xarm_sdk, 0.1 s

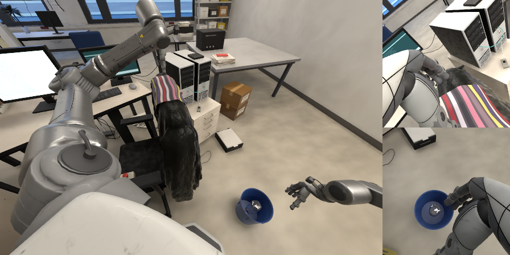R 541 -272 702, -44 27 -86, 88 -7 -47, 91, tips 10 -3 134, 25 105 136, 7 105 136, -11 105 132. L 626 523 1143, 4 -4 -100, -68 -73 0, 83, tips 11 -1 134, 25 -101 136, 7 -101 135, -11 -101 131. Camera 124 43 1398, 59 37 -72, 53 -85 0
right.set_servo_cartesian([540.5, -271.9, 702.1, -151.3, -11.6, 78.9])
right.set_gripper_position(746)
right.move_thumb(9.9, -2.5, 134.0)
right.move_index(24.9, 104.8, 135.6)
right.move_middle(6.7, 104.6, 135.6)
right.move_ring(-11.3, 105.0, 131.5)
left.set_servo_cartesian([626.1, 522.7, 1143.3, -180.0, -3.2, -43.0])
left.set_gripper_position(681)
left.move_thumb(10.6, -1.5, 133.9)
left.move_index(24.7, -100.9, 135.6)
left.move_middle(6.8, -100.5, 135.0)
left.move_ring(-11.3, -101.4, 131.4)

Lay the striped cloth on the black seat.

right.set_servo_cartesian([540.4, -272.1, 702.0, -151.2, -11.6, 78.9])
right.set_gripper_position(750)
right.move_thumb(9.5, -2.5, 134.0)
right.move_index(25.3, 105.0, 135.6)
right.move_middle(6.7, 104.5, 135.6)
right.move_ring(-11.3, 104.7, 131.4)
left.set_servo_cartesian([627.3, 525.3, 1135.2, -180.0, -3.3, -43.0])
left.set_gripper_position(682)
left.move_thumb(10.8, -1.3, 133.9)
left.move_index(24.7, -99.9, 135.6)
left.move_middle(6.8, -100.7, 135.0)
left.move_ring(-11.3, -100.4, 131.4)
